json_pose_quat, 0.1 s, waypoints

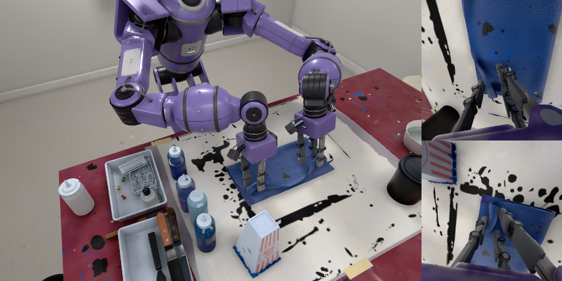R 711 -37 38, 26 0 -97, -97 0 -26, 22. L 707 174 40, 26 7 -96, -95 -13 -27, 33. Camera 1089 -334 708, -64 26 -72, 40 92 -3
{"right": {"position": [0.711, -0.037, 0.038], "rotation": [0.093, -0.700, 0.702, -0.094], "gripper": 0.022}, "left": {"position": [0.707, 0.174, 0.040], "rotation": [0.112, -0.747, 0.650, -0.077], "gripper": 0.033}}

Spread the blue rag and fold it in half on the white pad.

{"right": {"position": [0.712, -0.036, 0.040], "rotation": [0.096, -0.701, 0.700, -0.093], "gripper": 0.034}, "left": {"position": [0.708, 0.174, 0.041], "rotation": [0.114, -0.749, 0.648, -0.077], "gripper": 0.036}}
